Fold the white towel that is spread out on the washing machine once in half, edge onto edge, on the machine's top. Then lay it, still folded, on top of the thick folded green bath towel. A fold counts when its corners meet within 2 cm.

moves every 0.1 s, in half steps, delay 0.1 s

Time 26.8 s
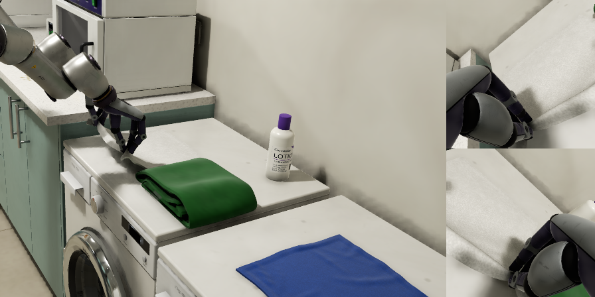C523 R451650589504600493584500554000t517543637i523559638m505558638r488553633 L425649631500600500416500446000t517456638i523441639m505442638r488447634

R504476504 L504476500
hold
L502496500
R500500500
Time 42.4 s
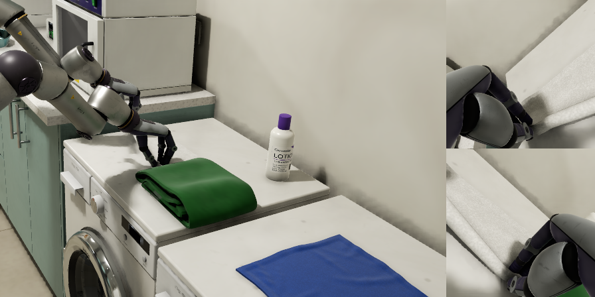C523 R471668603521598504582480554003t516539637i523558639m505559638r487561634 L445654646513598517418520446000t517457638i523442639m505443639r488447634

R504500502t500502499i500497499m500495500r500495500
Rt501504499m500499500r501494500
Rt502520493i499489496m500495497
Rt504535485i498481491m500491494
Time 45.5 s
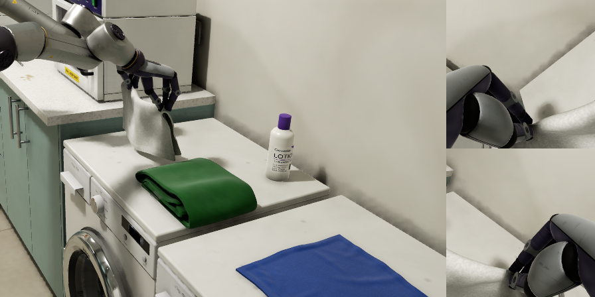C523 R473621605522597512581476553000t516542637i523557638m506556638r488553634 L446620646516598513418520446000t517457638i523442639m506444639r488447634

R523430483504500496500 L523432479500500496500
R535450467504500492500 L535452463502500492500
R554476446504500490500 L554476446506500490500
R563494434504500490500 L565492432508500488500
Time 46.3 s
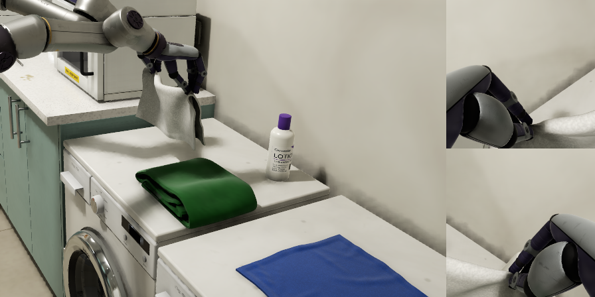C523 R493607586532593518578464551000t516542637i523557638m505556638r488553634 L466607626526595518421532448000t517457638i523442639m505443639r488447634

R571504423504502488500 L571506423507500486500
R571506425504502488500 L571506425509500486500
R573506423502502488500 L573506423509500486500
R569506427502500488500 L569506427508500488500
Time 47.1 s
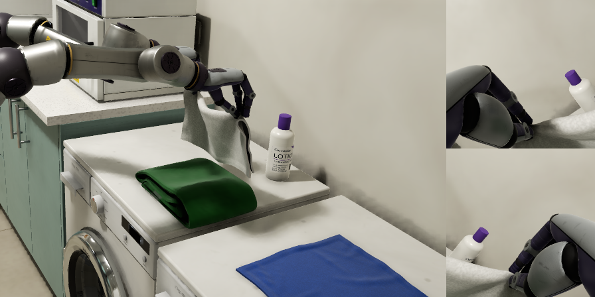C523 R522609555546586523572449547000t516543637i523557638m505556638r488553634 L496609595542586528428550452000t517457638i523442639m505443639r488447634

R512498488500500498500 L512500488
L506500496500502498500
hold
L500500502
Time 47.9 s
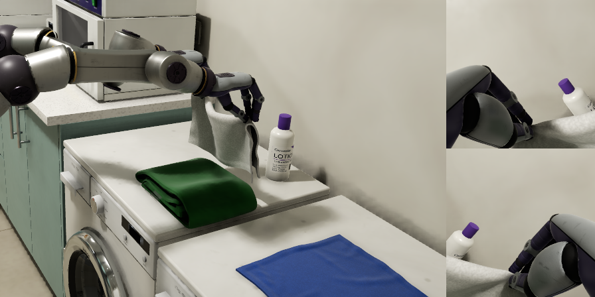C523 R526609551548585523571447547000t516543637i523557638m506556638r488553634 L500610591544585529429553453000t517457638i523442639m505443639r488447634

hold
hold
hold
hold
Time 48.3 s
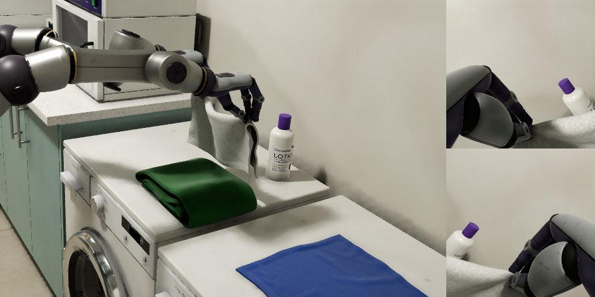C523 R526609551548585523571447547000t516543637i523557638m505556638r488553634 L500610591544585529429553453000t517457638i523442639m506443639r488447634

hold
hold
hold
hold
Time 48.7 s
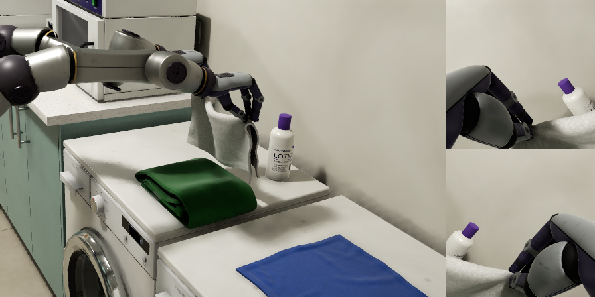C523 R526609551548585523571447547000t516543637i523557638m506556638r488553634 L500610591544585529429553453000t517457638i523442639m506443639r488447634

hold
hold
R500502500
R498508496500498502500 L496508498500500502500
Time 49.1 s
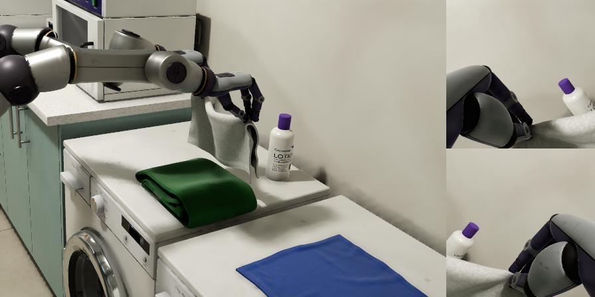C523 R526610551548585523571447547000t516543637i523557638m505556638r488553634 L500610591544585529429553453000t517457638i523442639m505443639r488447634

R494516494500498508500 L492516496498500506500
R488528490499496514500 L486526489494500510500
R481538485499494518500 L481536485489500516500
R475538481495496520500 L475540483485500521500
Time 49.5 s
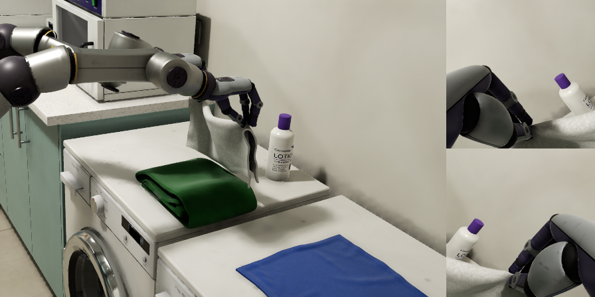C523 R524614549542588523573452548000t516543637i523557638m505556638r488553634 L497614590540588526426548452000t517457638i523442639m505443639r488447634

R469540479491498522500 L469542481483500523500
R467540477489500522500 L465540479483500523500
R465540475489500520500 L465538479485500523500
R465540475489500518500 L463538479489500518500
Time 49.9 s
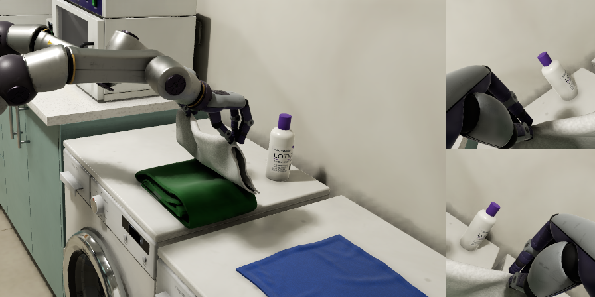C523 R517623544528594518579467552000t516542637i523557638m505556638r488553634 L490623585524596515420529447000t517457638i523442639m506444639r488447633

R465544473491500514500 L461542479494498512500
R465544477494500510500 L463544479
R465546475496500508500 L463546477498500504500
R467542479496500506500 L465544479
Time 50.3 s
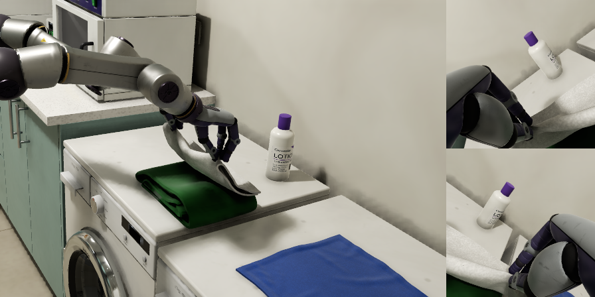C523 R509633538519597513581477553000t516542637i523557638m505556638r488553634 L482633580517598511419521446000t517457638i523442639m505444639r488447633

R469542477496500508500 L467542479
R475538481494500508500 L471538481
R479534483494500508500 L475534485
R479530485496500508500 L476532487
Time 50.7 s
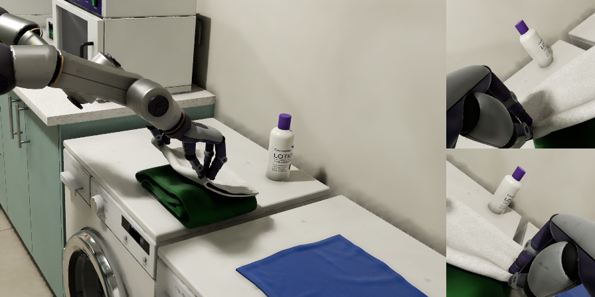C523 R503642534514599509582483554000t516542637i523557638m505556638r488553634 L474642576517598511418520446000t517457638i523442639m505444639r488447633

R482526487498500506500 L480526489
R488518492498500504500 L486518491
R492512494 L492512496
R496506496498500502500 L496506498
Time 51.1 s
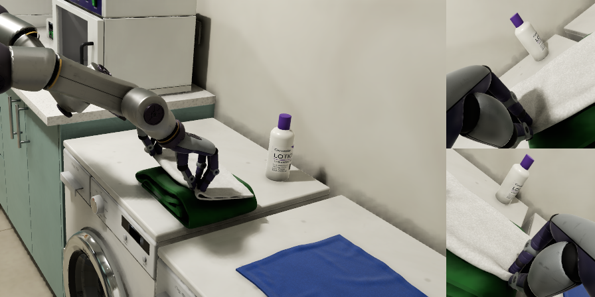C523 R499646531510599507583487554000t516542637i523557638m506556638r488553634 L471646574517598511418520446000t517457638i523442639m505444639r488447633

hold
hold
hold
Rt505537481i498477489m500490494r500502500 Lt505461480i498524489m500512493r500498500
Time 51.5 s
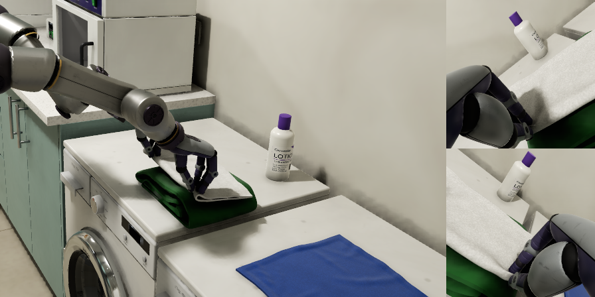C523 R499647531510599506583488555000t516542637i523557638m506556638r488553634 L470647574516598511418520446000t517457638i523442639m505444639r488447633

Rt503518492i499493496m500501498r499509501 Lt502480491i499509496m500500497r499490501
Rt501495499i501511500m500513500r499517500 Lt500504498i501491499m500489499r498482501
Rt500487500i502516500r498521501 Lt500513499i501484500m500485499r498480501
Rt500484500i502517499m500517500r499513499 Lt500516500i502480500m500484500r499488499
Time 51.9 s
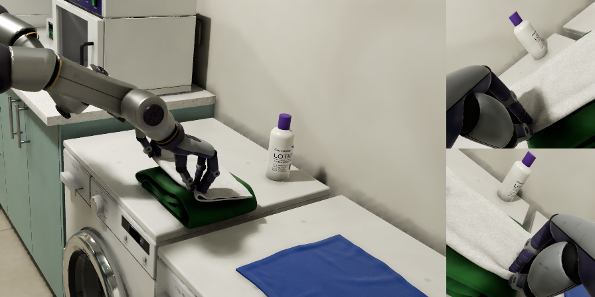C523 R499647531510599506583488555004t516542636i523562638m506563637r487565634 L471647574516598511418519446003t517457636i523438638m505437638r487434635

Rt500488501i501510499m500509500 Li501489499m500490500
Rt500496500i500503499m500505500 Lt500505500i500498499m500497500r500499499
Ri500499500 Lt500500499i500503499
Lt500499500
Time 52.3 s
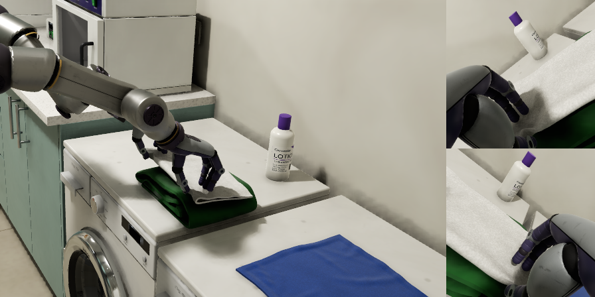C523 R499647531510599506583489555030t516528637i525575637m505574637r486574633 L471647574516598511418519446030t517472637i525424638m506425638r486426633

hold
hold
hold
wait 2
R500496500 L500498498
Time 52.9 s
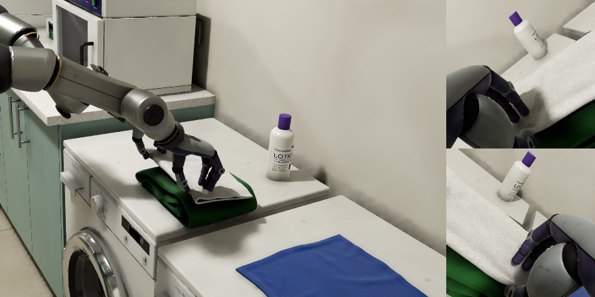C523 R499647531510599506583489555029t516529636i525574638m505574638r486574633 L471647574516598511418519446029t517471637i525426638m506426638r486426633

R498490500 L498492498
R494480496 L494480496
R488468492 L488466494
R481454485 L478454489
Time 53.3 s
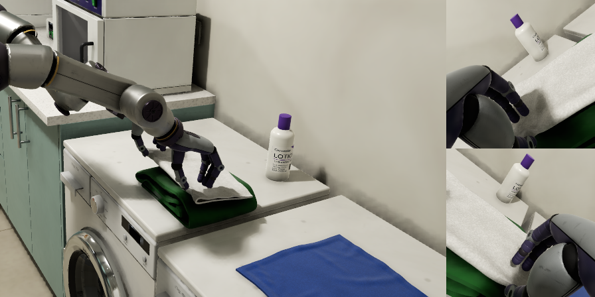C523 R497643530510599506583488554029t516529636i525574638m505574638r486574633 L469643573516598510418519446029t517471637i525426638m505426638r486426633

R469444477 L465444483
R457438466 L451438474
R448436458 L441434468
R446440456 L439440468
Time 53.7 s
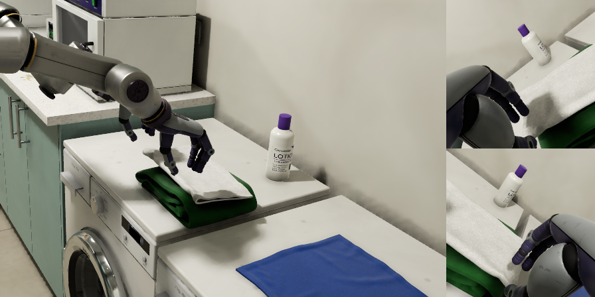C523 R489630523510599506583488555029t516529636i525574638m505574638r486574633 L459630568517598510418520446028t517471637i525426638m506426638r486426633

R448444458 L441444470
R459456466 L453456476
R471472477 L469470483
R484486487 L482486491
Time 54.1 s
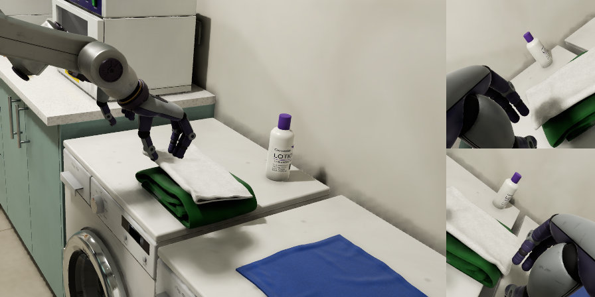C523 R480620516510599507583488555029t516529636i525574638m506574638r486574633 L449620562517598511418520446028t517471637i525426638m506426638r486426633

R494494496
hold
hold
hold
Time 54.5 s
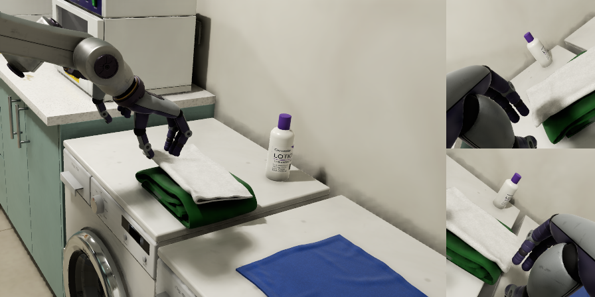C523 R479620515510599506583488555029t516529636i525574638m506574638r486574633 L448620562516598511418519446028t517471637i525426638m506426638r486426633

hold
hold
hold
hold
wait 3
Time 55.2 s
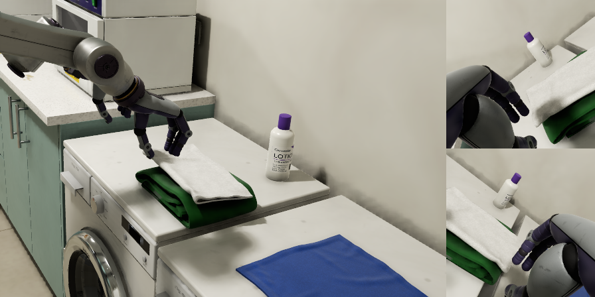C523 R479620515510599506583489555029t516529636i525574638m506574638r486574633 L448620562516598511418519446028t517471637i525426638m505426638r486426633

hold
hold
hold
hold
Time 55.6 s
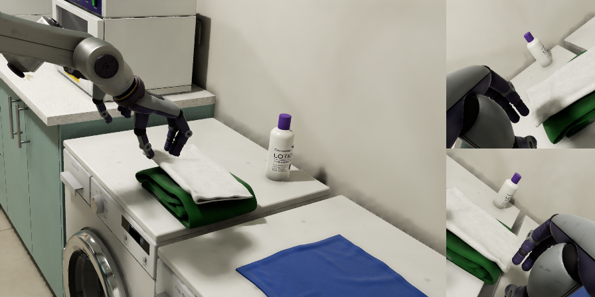C523 R479620515510599506583489555029t516529636i525574638m505574638r486574633 L448620562516598511418519446028t517471637i525426638m505426638r486426633

hold
hold
hold
hold
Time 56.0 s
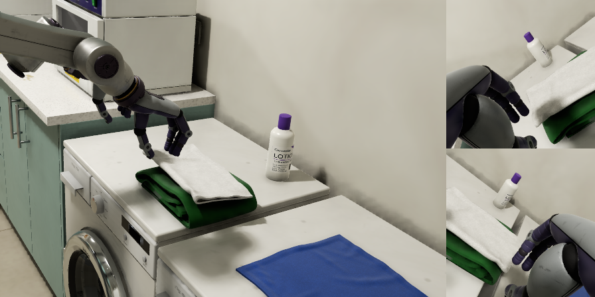C523 R479620515510599506583489555029t516529636i525574638m506574638r486574633 L448620562516598511418519446028t517471637i525426638m506426638r486426633

done
